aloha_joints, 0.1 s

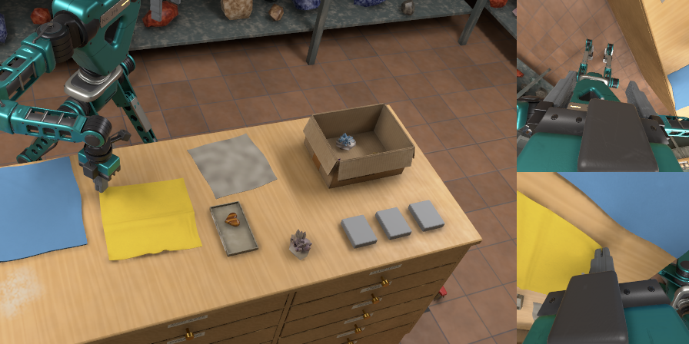R joints 96 91 -92 107 -88 94 -70, 353 -463 31, 0 1 -100, -100 6 0, 2. L joints 145 11 -93 88 -36 98 -99, 283 -21 317, 0 0 -100, 0 -100 0, 94. Torso joints 131. Camera 1009 -1305 1319, -18 64 -74, 90 42 14
[2.528, 0.186, -1.616, 1.544, -0.628, 1.717, -1.732, 1.00, 1.677, 1.581, -1.609, 1.870, -1.542, 1.637, -1.225, 0.02, 0.131]

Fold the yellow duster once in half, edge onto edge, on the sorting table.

[2.528, 0.186, -1.616, 1.544, -0.628, 1.716, -1.731, 1.00, 1.681, 1.575, -1.603, 1.861, -1.539, 1.647, -1.210, 0.05, 0.131]
